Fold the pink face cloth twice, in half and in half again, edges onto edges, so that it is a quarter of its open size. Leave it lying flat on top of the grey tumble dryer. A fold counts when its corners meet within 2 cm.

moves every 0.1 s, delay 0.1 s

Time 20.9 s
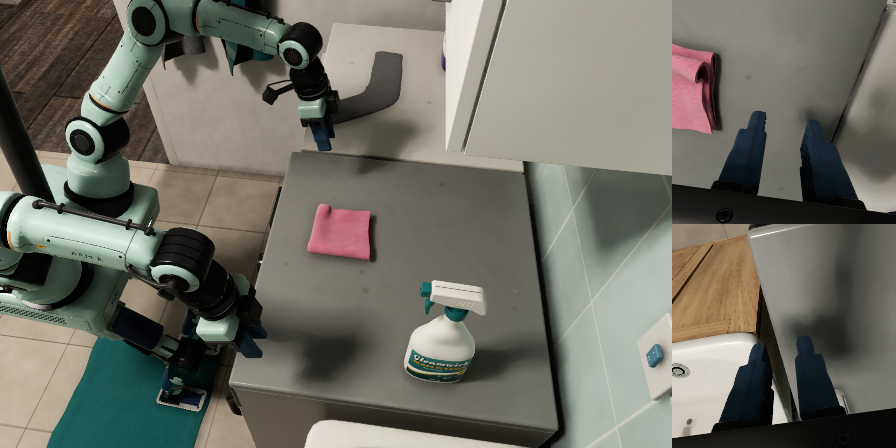C552 R471688335529596495515500599022e381625352 L498688453520598497518500598030e416632480

done
